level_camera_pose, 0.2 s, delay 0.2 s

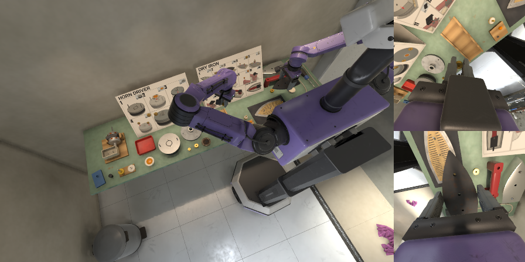R 444 935 737, 1 100 0, -34 1 94, 80. L 73 896 587, 0 100 0, 82 0 -58, 17. Base. Camera 1108, -8 90 43, 100 9 0
R611734434501600500466501594080 L518724397500600500582500442017 B500500500

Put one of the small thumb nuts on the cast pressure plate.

R599751419501600498466502594070 L518724397500600500582500442000
